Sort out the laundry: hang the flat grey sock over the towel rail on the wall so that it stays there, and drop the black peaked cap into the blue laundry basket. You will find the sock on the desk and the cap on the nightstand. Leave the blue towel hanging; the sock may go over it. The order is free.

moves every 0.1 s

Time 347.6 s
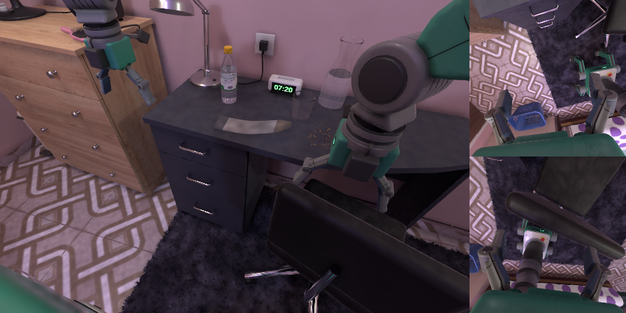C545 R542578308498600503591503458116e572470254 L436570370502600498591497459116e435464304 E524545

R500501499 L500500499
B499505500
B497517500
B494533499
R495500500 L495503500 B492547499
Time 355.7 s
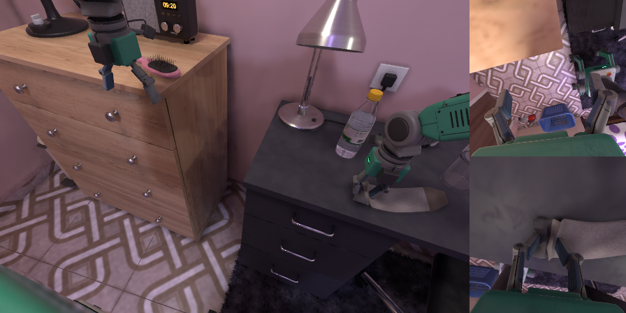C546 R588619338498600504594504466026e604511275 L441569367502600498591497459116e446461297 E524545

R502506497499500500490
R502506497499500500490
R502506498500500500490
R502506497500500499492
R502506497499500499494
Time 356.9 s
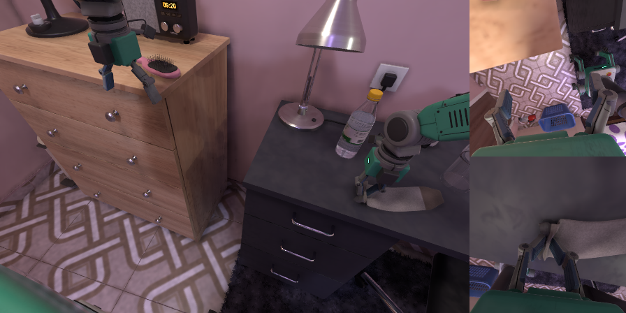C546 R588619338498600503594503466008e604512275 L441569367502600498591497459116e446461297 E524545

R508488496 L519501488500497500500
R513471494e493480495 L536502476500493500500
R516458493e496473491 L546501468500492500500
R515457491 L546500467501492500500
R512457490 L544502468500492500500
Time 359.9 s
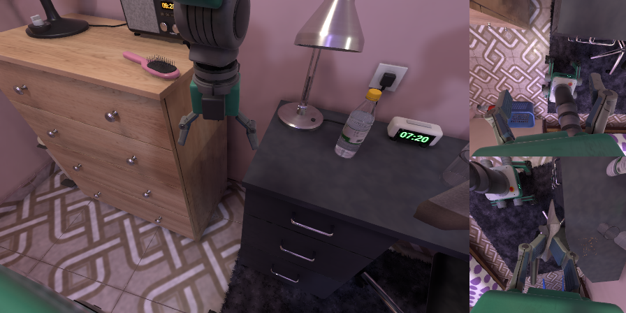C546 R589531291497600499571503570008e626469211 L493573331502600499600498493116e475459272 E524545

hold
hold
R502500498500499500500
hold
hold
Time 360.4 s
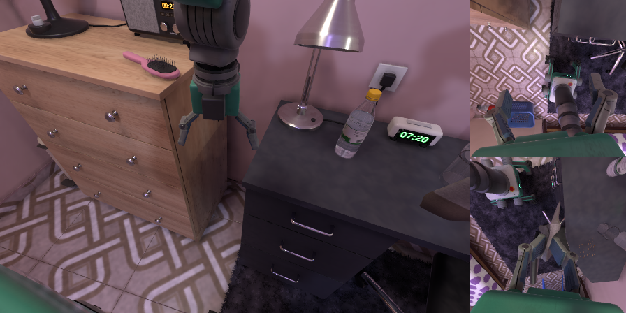C546 R589531291497600499571503571008e626469211 L493573331502600499600498493116e475459272 E524545

hold
R502501499
hold
hold
hold
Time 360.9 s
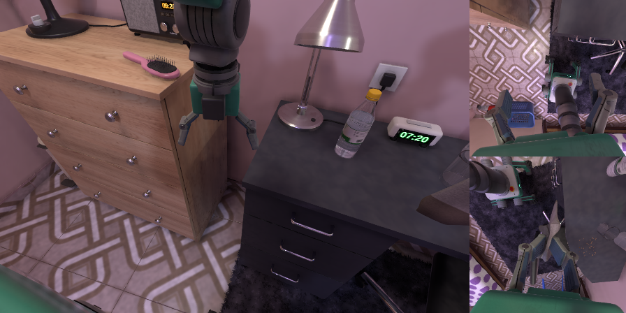C546 R589531291497600499571503571008e626469211 L493573331502600499600498493116e475459272 E524545

hold
hold
hold
hold
hold
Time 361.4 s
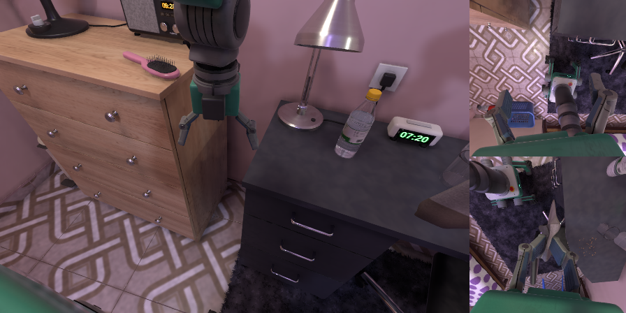C546 R589531291497600499571503571008e626469211 L493573331502600499600498493116e475459272 E524545

hold
hold
hold
hold
E495497
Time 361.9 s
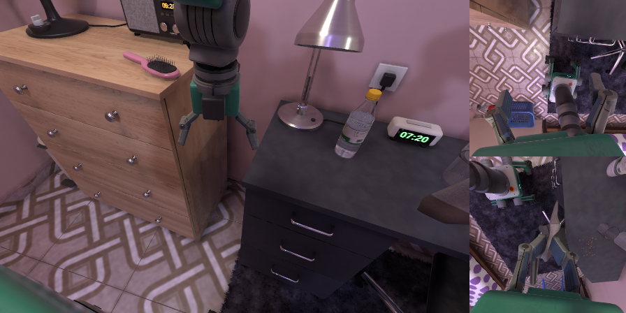C546 R589531291497600499571503571008e626469211 L493573331502600499600498493116e475459272 E524545

E474484
E445465
E419449
E413445
E430456
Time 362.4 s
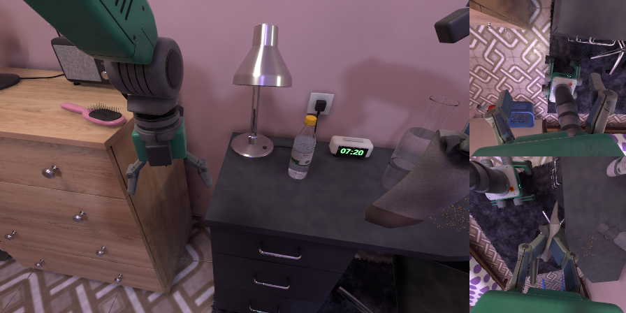C536 R570534311497600498550503587008e627472243 L467576324503600500598498520116e465462263 E508535

hold
hold
hold
hold
hold
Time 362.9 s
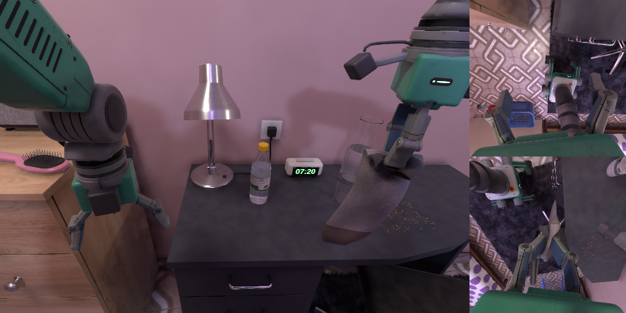C530 R558536320498600498537503593008e624474261 L454578318502600500594498533116e461464257 E500530

hold
hold
hold
hold
hold
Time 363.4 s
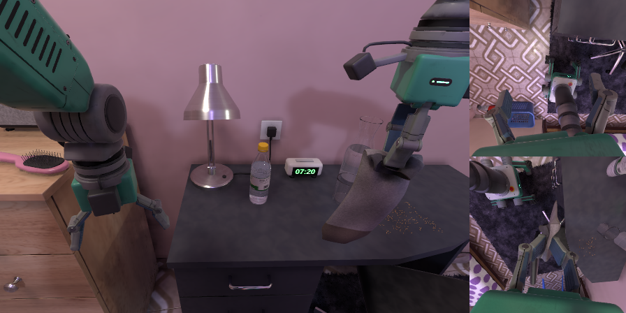C530 R558536320498600498536503593008e624474261 L454578318502600500594498534116e461464257 E500530

B500500497
B498497492
B497494484
B495490477
R506501499500500501500 B494487469
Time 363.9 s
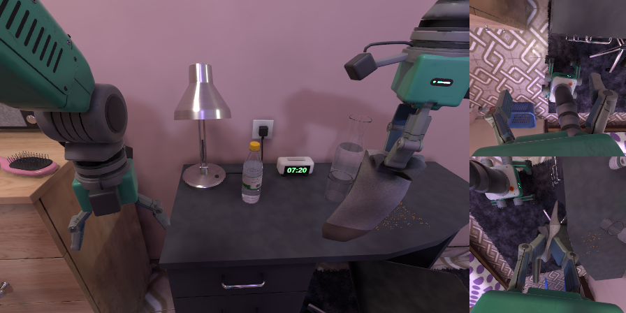C530 R559536319498600498536503593008e625475261 L454578317503600500594497534116e462464257 E500530

R505501499 B493484461
B492480452
B490476445
B489476442
B488477438
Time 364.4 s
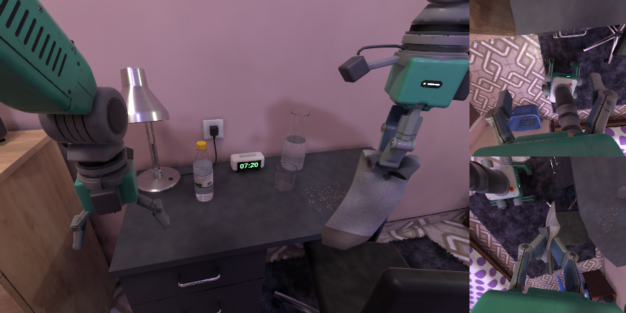C530 R557537322497600498536504593008e619476266 L452578320502600500594498533116e457466262 E500530

B486476433
B484474428
B483472424
R501501502500501500500 B483470420
B482467416
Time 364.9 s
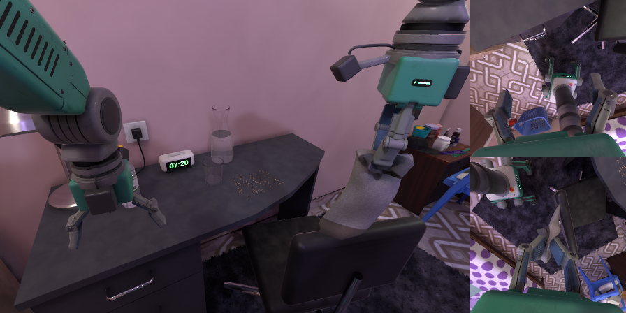C530 R555537322497600498536503593008e617475267 L451579320503600500594497533116e455466263 E500530

B482466413
B482466412
B481466412
B481466411
B481466411
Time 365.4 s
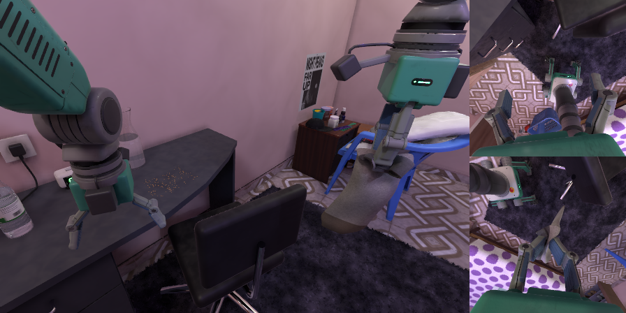C530 R555537322497600498537503593008e616475267 L450578320502600500594498533116e454466263 E500530

B482466411
B482466413
B483468416
B483469419
B484470423
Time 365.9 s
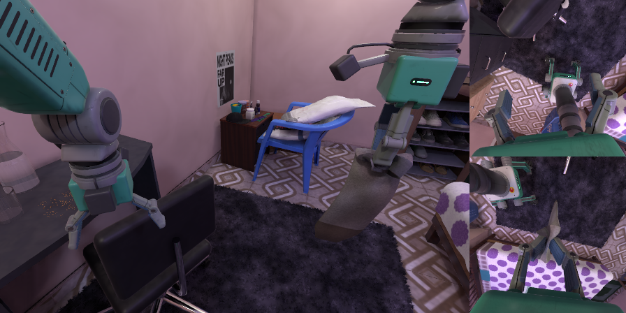C530 R554537322497600498537503593007e616475266 L450578320502600500594498533116e454466263 E500530

B485471427
B487473431
R500501499 B488475436
B490477442
B491480448
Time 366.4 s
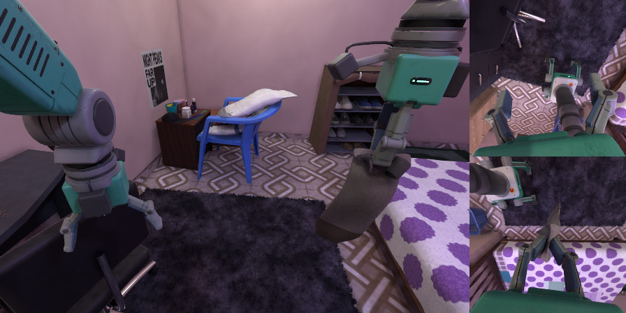C530 R553537320497600498536503593007e613474263 L448578318502600500594498533116e450465260 E500530

B492483454
B492485461
B493488468
B494491476
B496494483
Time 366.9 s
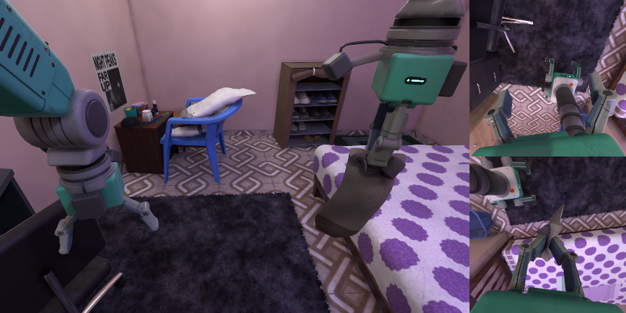C530 R551537320497600498536503593007e609473263 L446578318502600500594498534116e447465259 E500530

B497496491
hold
hold
hold
hold
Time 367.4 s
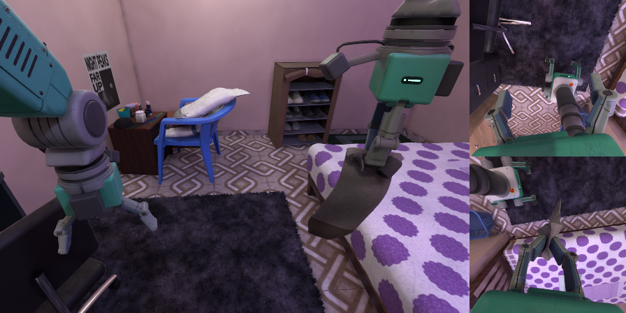C530 R550537320497600498536503593007e609473264 L446579318502600500594498534116e446465260 E500530

hold
hold
hold
hold
hold
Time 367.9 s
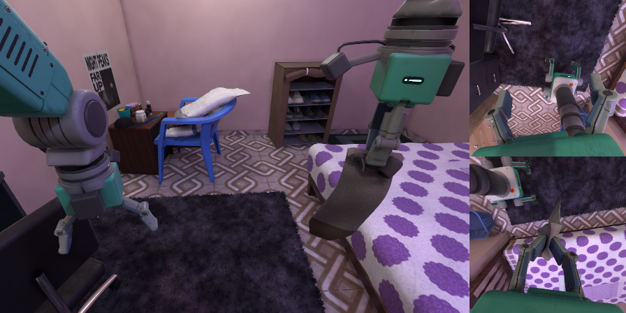C530 R550537320497600498536503593007e609473264 L446579318502600500594498534116e447465260 E500530

hold
hold
hold
hold
hold
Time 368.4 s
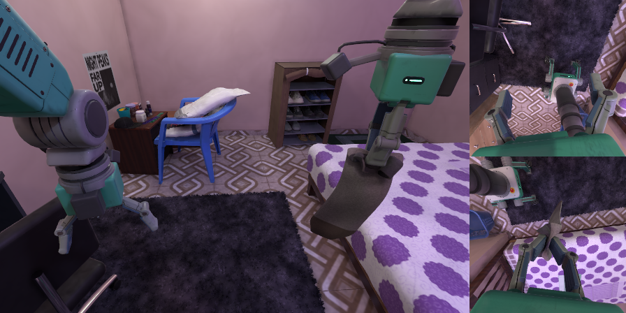C530 R551537320497600498536503593007e609473263 L446579318502600500594498534116e447465260 E500530

B502500500
B507500501
B513500502
B518501502
B522501503
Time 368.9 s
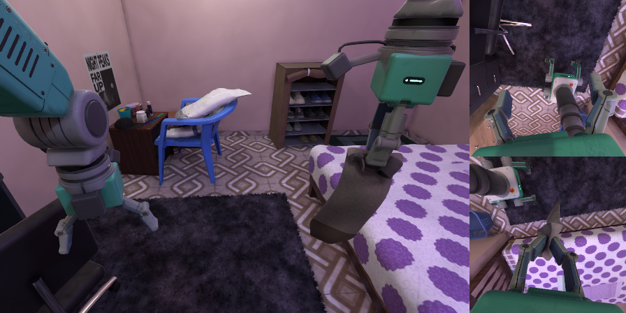C530 R551537320497600498536503593007e610473263 L446579318502600500594498534116e447465260 E500530

B527501503
B532500504
B537500505
B542501506
B547502506
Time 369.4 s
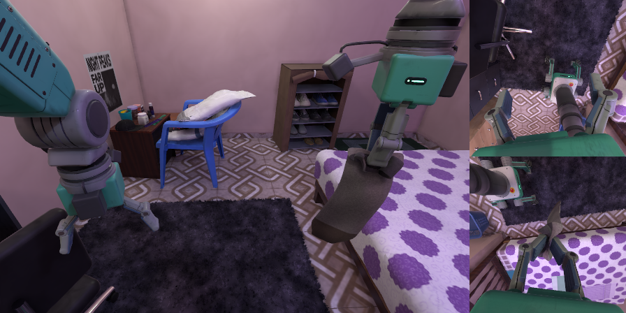C530 R551537320497600498536503593007e610474266 L447579318502600501594498533116e448465262 E500530

B551502506
B554501507
B558501508
B561502509
B565502509
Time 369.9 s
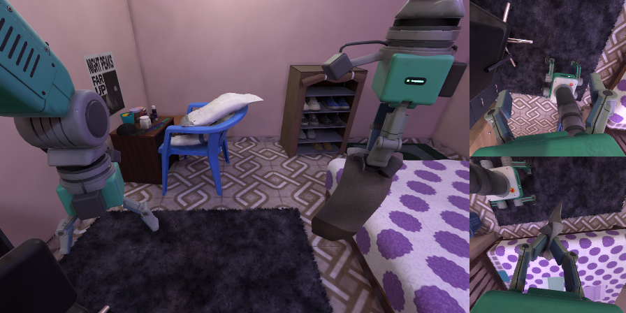C530 R551537320497600498537503593007e610474263 L447579318502600501594498534116e448465260 E500530

B568502509
B570502509
B572502509
B575502510
B576502510
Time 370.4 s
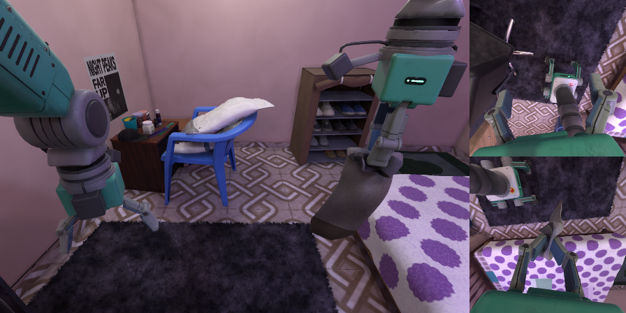C530 R551537320497600498537503593007e610473263 L447579318502600501594498534116e448465259 E500530

B578502510
B579502510
B579502511
B579502511
B580502511
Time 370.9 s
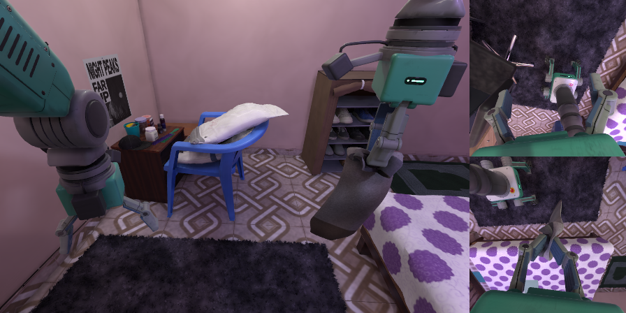C530 R551537320497600498537503593007e610473263 L447579318502600500594498534116e448465259 E500530

B580503511
B579503510
B577502510
B576502510
B574502510
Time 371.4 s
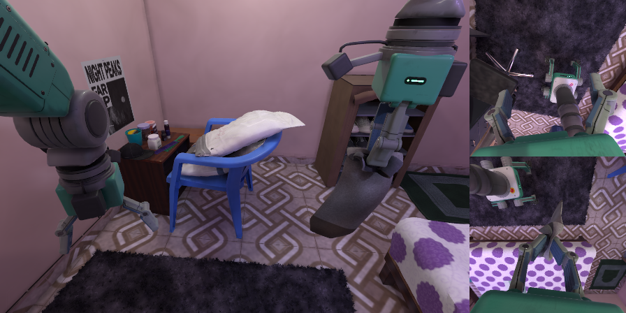C530 R551537319497600498537503593007e610473263 L447579318502600500594498534116e448465259 E500530

B572502510
B570502509
B568502509
R498500498500499500500 B565502509
R498500498 B562502508
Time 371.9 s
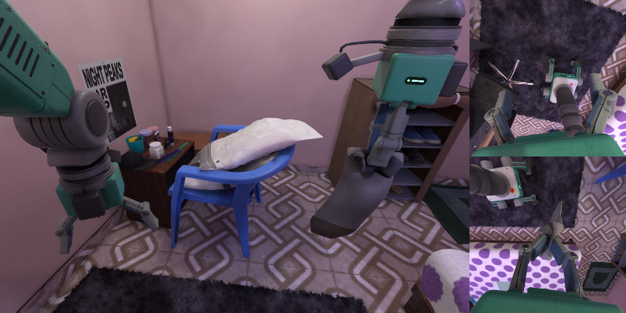C530 R551537319497600498537503593007e610473266 L447579318502600500594498534116e447465262 E500530

B558501507
B554501507
B550501507
B546501506
B541501506
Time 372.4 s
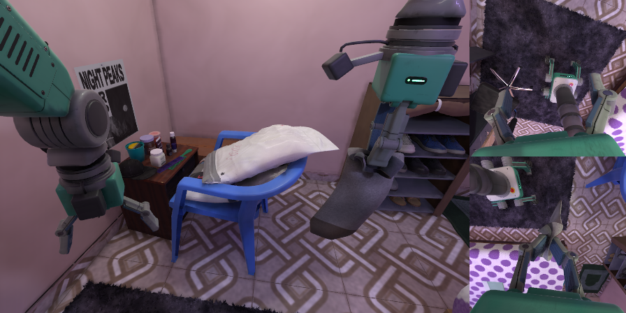C530 R551537319497600497536503593007e610473263 L447579317502600500594498534116e448465259 E500530

B537501505
B532501504
B528501504
B523501503
B517500502
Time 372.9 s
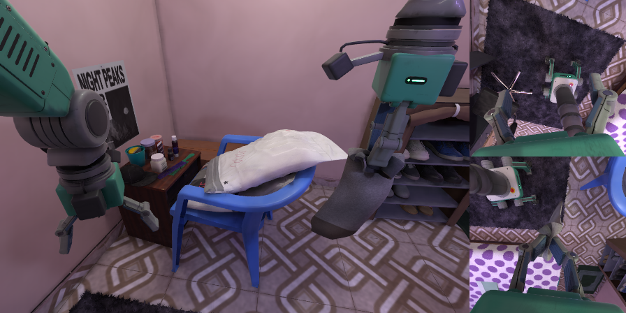C530 R551537319497600497536503593007e610473263 L447579317502600500594498534116e448465259 E500530

B512500502
B507500501
B504501500
B506503500
B513507500
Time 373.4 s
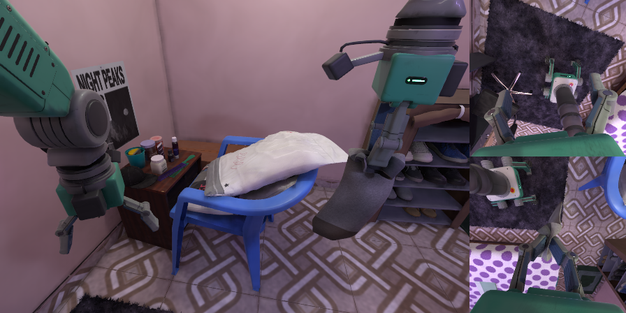C530 R551537319497600498536503593007e610473264 L447579318502600500594498534116e447465260 E500530

B521512500
B529517500
B537521500
B544524499
B550527499
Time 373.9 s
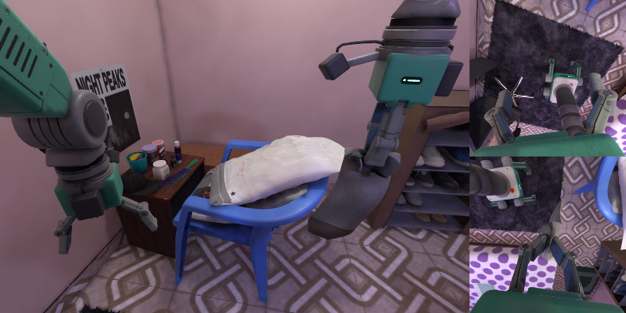C530 R550537320497600498536503593007e609473264 L446579318502600501594498534116e446465260 E500530

B555530500
B560532500
B562533499
B564535499
B565536500
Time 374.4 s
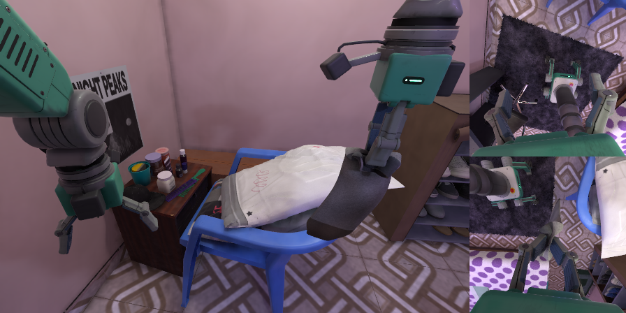C530 R551537320497600497536503593007e609473263 L446579318502600500594498534116e447465259 E500530

B565535500
B564534500
B562534499
B558532499
B553529500
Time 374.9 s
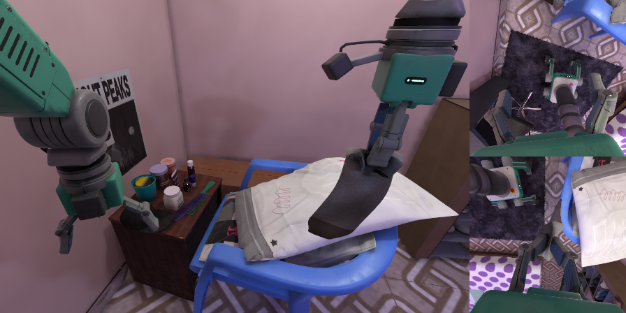C530 R551537319497600497536504593007e611473263 L447579317502600500594498533116e448465259 E500530

B547526500
B541523500
B535519500
B528515500
B519510500
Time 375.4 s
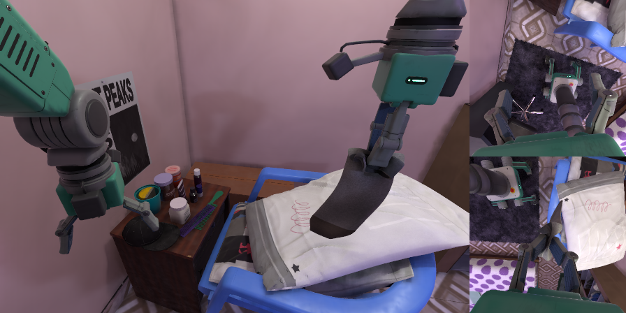C530 R551537319497600497536503593007e611473262 L447579317503600500594497533116e449465259 E500530

B510506500
B505503499
B505508497
B509517495
B515528493
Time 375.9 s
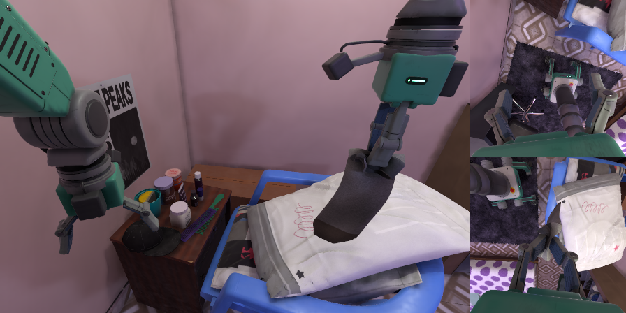C530 R551537320496600498536503593007e608474264 L446578318502600501594498533116e446465260 E500530

B521537490
B525545488
B529551486
B533555485
B535558483
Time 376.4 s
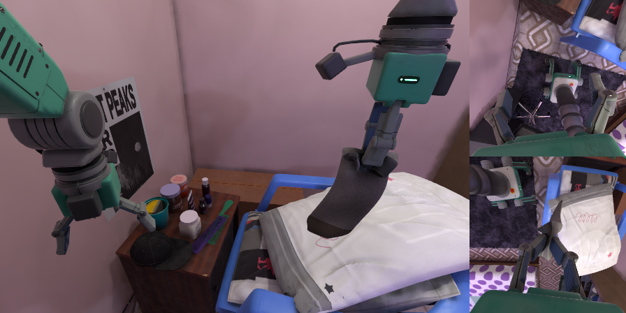C530 R549537319497600498536503593007e607473263 L445579317502600500594498534116e444464259 E500530

B535559482
B535560482
B534559483
B532558487
B529553489
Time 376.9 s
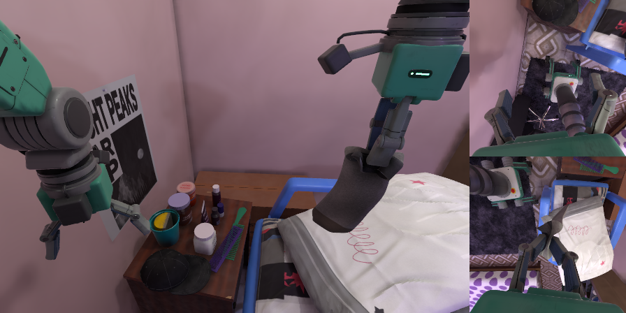C532 R549536314498600497536503593007e611469252 L445578312504600500594497534116e447460247 E500530

B527544489
B522535490
B517527492
B512519494
B506510497
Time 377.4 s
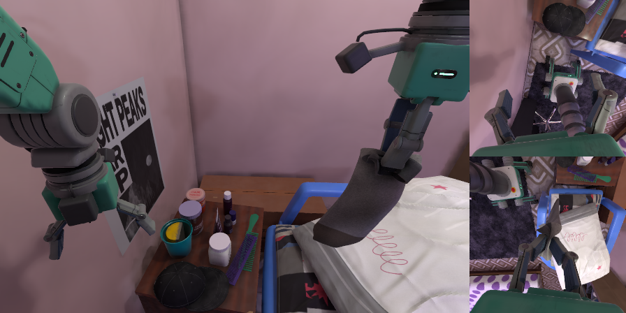C531 R552535313497600497536503593007e615471251 L448577311502600500594498533116e450460246 E500530

hold
hold
hold
R500501500500501500500
hold
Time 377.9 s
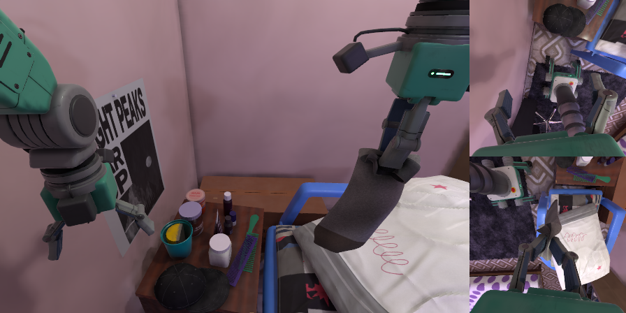C531 R551535313497600498536503593007e612470252 L447577311502600500594498533116e448460247 E500530

R498500498
hold
hold
hold
R499501498 L499501498
